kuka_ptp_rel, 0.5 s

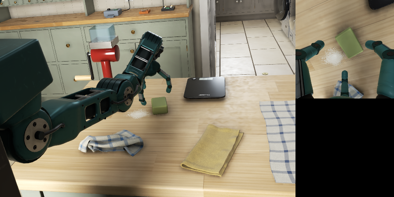R joints 14 71 42 33 -79 125, 744 -108 964, 18 -3 -98, -74 -66 -11, 110, tips 0 -63 153, 55 32 152, -55 32 152. Torso joints 552. Camera -380 -378 1466, 88 23 -41, 20 -97 -11

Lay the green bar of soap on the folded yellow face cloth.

PTP_REL {A1 0.05, A2 0.33, A3 -10.74, A4 1.38, A5 8.18, A6 -5.82}
GRIP(110.2)
